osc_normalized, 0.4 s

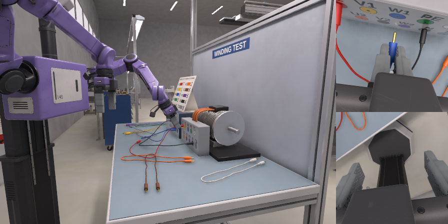R 351 -78 259, 0 0 -100, 0 -100 0, 94. L 612 210 128, 45 20 -87, 39 -92 -1, 11. Base. Camera 708 -796 351, -14 98 -14, 99 14 -1

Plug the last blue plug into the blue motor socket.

[0.000, 0.000, 0.000, 0.000, 0.000, 0.000, -1.00, 0.018, 0.007, -0.025, 0.000, 0.000, 0.000, 0.99, 0.000, 0.000, 0.000]
